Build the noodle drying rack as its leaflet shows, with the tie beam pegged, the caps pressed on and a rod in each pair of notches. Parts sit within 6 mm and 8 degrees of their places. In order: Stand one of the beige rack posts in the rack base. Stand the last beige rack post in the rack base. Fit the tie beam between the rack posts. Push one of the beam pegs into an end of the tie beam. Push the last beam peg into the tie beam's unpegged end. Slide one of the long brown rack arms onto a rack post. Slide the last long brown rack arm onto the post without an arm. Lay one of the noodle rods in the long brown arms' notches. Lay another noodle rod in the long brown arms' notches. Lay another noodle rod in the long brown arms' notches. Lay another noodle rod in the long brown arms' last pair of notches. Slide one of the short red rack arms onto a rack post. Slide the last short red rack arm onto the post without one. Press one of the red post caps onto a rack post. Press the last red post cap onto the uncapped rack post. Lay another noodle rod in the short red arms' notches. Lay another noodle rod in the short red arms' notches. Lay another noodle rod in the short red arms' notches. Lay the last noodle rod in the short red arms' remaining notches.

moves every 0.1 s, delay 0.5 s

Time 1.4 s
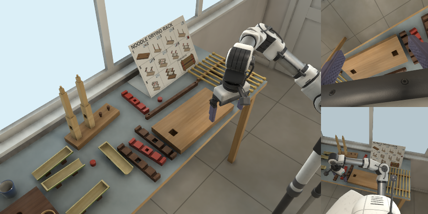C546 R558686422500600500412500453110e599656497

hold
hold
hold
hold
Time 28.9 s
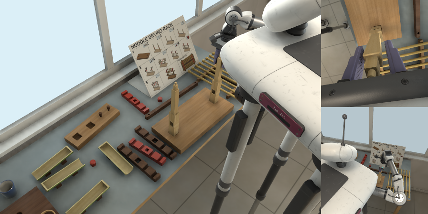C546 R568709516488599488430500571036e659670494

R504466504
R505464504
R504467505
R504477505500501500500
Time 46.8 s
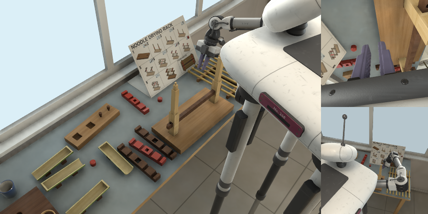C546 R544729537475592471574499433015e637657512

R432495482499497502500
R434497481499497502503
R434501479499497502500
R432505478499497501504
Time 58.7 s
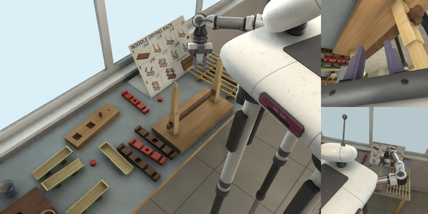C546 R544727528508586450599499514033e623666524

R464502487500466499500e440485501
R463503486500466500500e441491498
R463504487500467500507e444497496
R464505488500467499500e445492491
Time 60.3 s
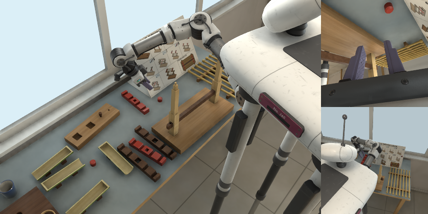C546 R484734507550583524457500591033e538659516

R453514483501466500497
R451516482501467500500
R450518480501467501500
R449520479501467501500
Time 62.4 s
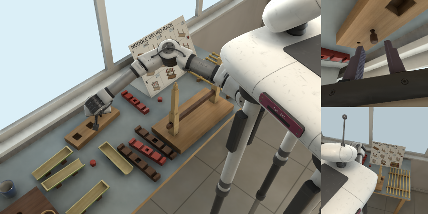C546 R428757487487581557403500477037e510675492

hold
R500500500500500500471
hold
hold
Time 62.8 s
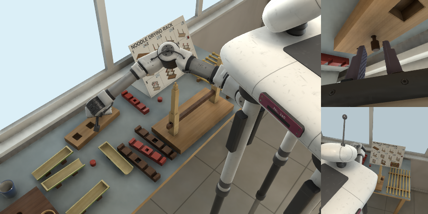C546 R428762489487581557403500477029e510678492

hold
hold
hold
hold
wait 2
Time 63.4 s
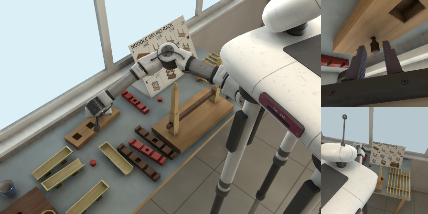C546 R427762489487581557403500477016e510678492

hold
R500491500
R501482499
R504473498
R510471496
R523470492500501500500
R538471487500504500500
R554477484500511500500
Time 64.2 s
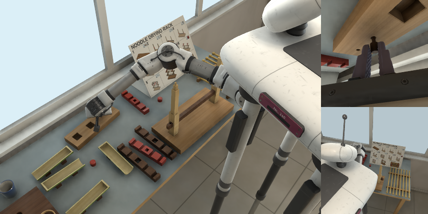C546 R427760489487581557403500477013e510676492

R563484482500519499500
R565490480500524499500
R563491479500527499500
R561490478500527499500
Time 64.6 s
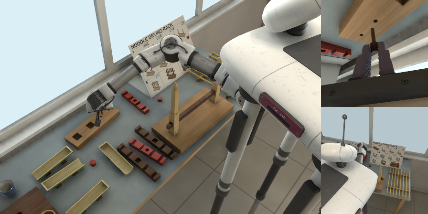C546 R434749487487581557403500478013e515666497

R559488478500527499500
R557487476500527499500
R557486474500528499500
R559485473500528499500
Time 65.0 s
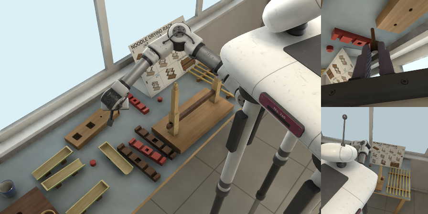C546 R458743480501581558400499503013e521660501

R560484474500526499500
R553485477500522499500
R543486480500517499500
R529492486500511499500
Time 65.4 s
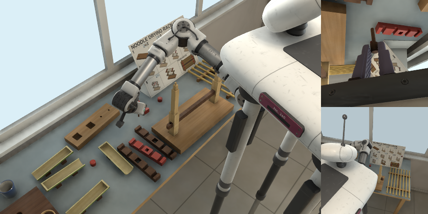C546 R481738471522581554407499538013e524657503

R518498492499506499500
R509507497
R505512500
R502510501
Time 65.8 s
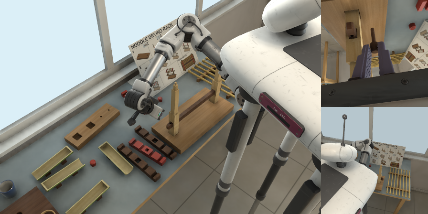C546 R503732461538581544424499565013e529652506

hold
hold
hold
R501501501
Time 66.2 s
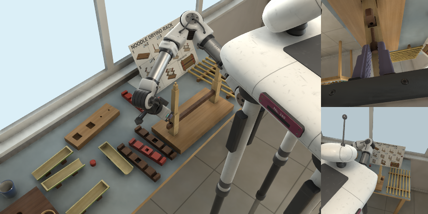C546 R510732458542581541430501571013e530653507

R502503503
R502504504
R502504504500500501500
R501505502
R501506501
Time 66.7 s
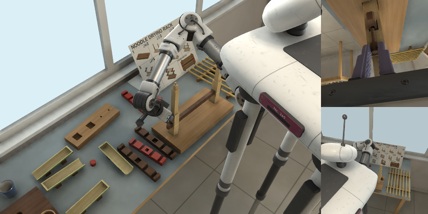C546 R510733459542581541430501571013e530654507

R500507500
R500506500
R500506500
R500506500
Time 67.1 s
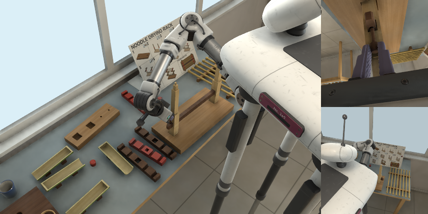C546 R511735460541582541430500571013e531654508

R500506500
R500506500
R500506500
R500506500
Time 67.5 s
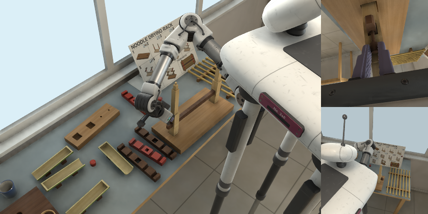C546 R511737460541582541430500571013e530656508

R500507500
R500507500
R500506500
R500504500
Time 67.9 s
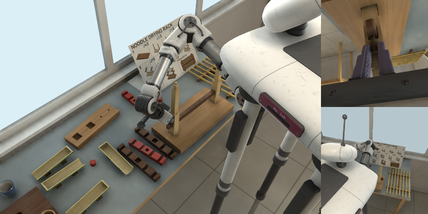C546 R511740460541581541430500571013e529657508

hold
hold
R500500500500500500516
hold
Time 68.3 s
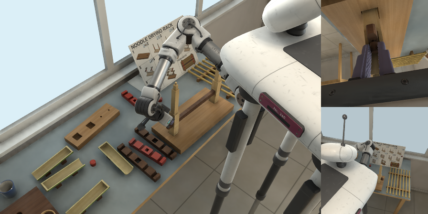C546 R511743460541582541430500571013e528659508

hold
hold
hold
hold
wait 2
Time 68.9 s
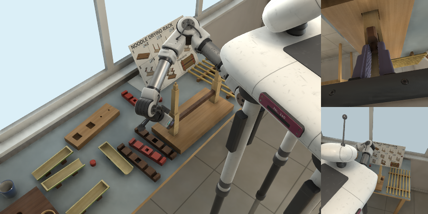C546 R511743460541582541430500571013e528659508

R496493496
R492486491500501500500
R488482488499503501500
R486485487497507503500
R483492488494512507500
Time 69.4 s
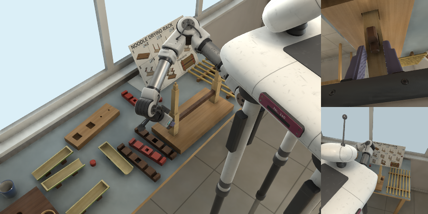C546 R511743460541582541430500571029e528659508

R481498488493516510500
R476501486492519512500
R469502483492520513500
R462502482493520514500
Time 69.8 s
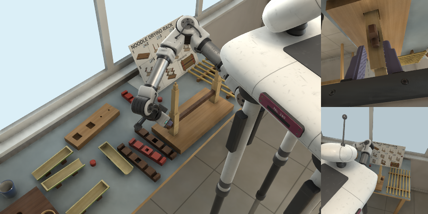C546 R507737456541583538433500574029e527657506

R458502481494520514500
R456501479495521515500
R456500479495520515500
R458500481497518514500
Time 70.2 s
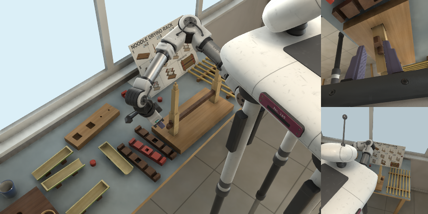C546 R497737450535592519453500588029e529658508

R463500483498516512500
R473501487499512510500
R483500491499508507500
R492500496500504504500
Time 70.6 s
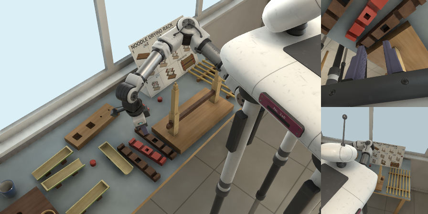C546 R480738442519598504480500598029e526659506

hold
hold
hold
B500499500
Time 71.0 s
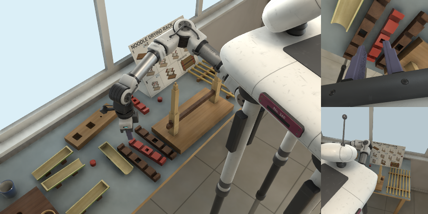C546 R469738437506600500497500600029e523659503

B498495500
B496490500
B493484500
B491479500
R500500500 B489473500
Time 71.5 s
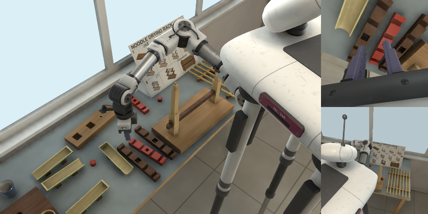C546 R468738436505600500498500600029e523659503

B487469500
B485465500
B484462500
B483459500
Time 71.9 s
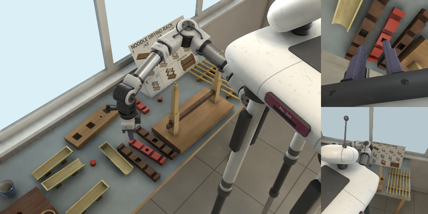C546 R474738437505600500498500600029e529659503

B482456500
B481454500
B481453500
B481454500
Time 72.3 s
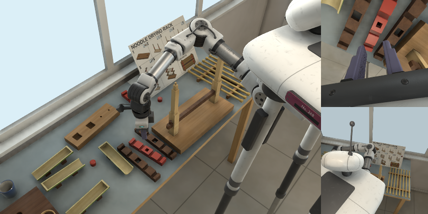C546 R489738438505600500498500600029e544659505

B481455500
B481456500
B482457500
B483459500
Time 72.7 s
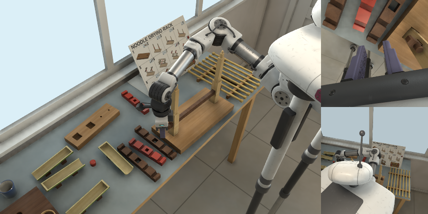C546 R508738440505600500498500600029e563659507

B485463500
B486467501
B488471501
B490476500
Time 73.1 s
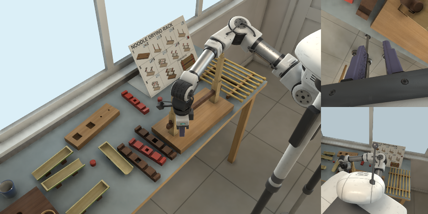C546 R528738442505600500498500600029e582659508

B492481499
B494486500
B497492500
hold
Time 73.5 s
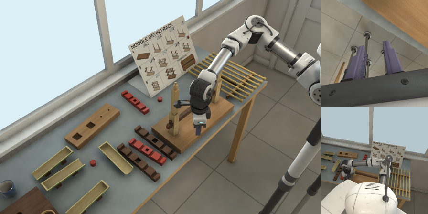C546 R542738443505600500498500600029e597659510

hold
hold
hold
hold
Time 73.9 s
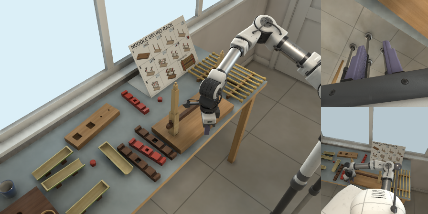C546 R549738444505600500498500600029e604659510

hold
hold
R492503500500501501500
R482506499500503502504
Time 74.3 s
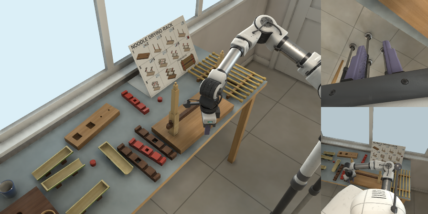C546 R549738444505600500498500600029e604659511

R467510497500508505500
R457511494501513510509
R449511493502518514500
R445510492503522517504
R443511495504524518500
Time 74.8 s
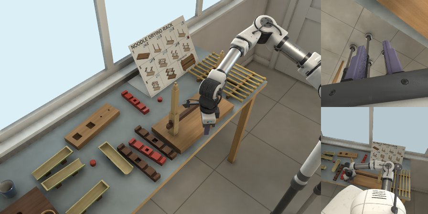C546 R546739444504600500500500600029e602660509

R444513500506524518505
R447517507508524517500
R451521513509523516500
R460524519508520514500
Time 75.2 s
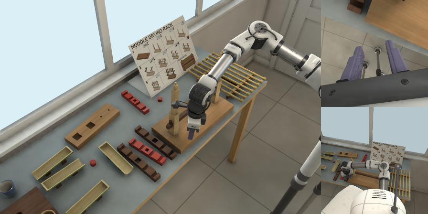C546 R527743441488599503523500597042e595662502

R470525521507517512500
R483523517506512508500
R492517510504507505500
R497509505502503503500
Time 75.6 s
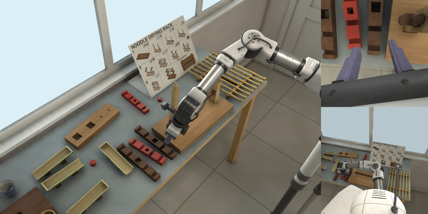C546 R506750443470593520553499585047e587666489

hold
R500501500
hold
hold
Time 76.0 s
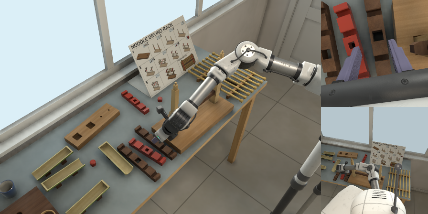C546 R497759450464587533567500574047e583672483

R503509499
R505519498
R507528498
R505529498501500500500
R504526498
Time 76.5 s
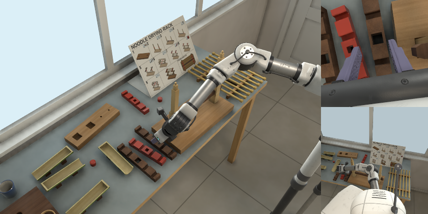C546 R497760450463587534568500573047e583672483

R502518498
R501509498
R501509498499500500460
R501509498499500500460
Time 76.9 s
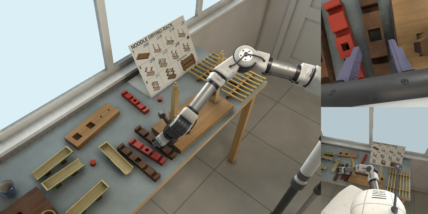C546 R499767450463587534568500573047e582677482

R502509499498500500460
hold
R500509497497500501460
R497509494498500501490
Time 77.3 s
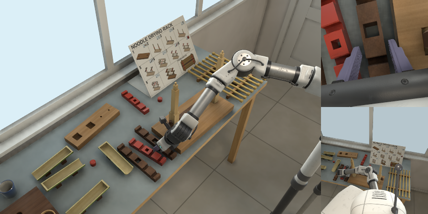C546 R499771449463586535568499573048e581679481

R497509494498500501490
R497509494498500502490
hold
hold
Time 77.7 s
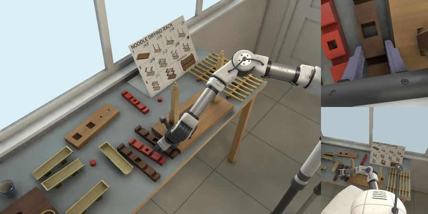C546 R501772451464586536568498573034e582679482

hold
hold
hold
R499502500500500500500
hold
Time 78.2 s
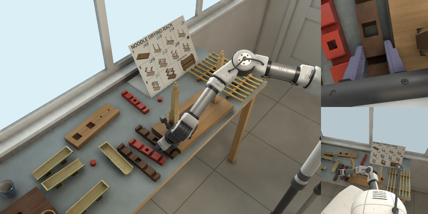C546 R501772451464586536568498573034e582679482

hold
hold
hold
R500500500
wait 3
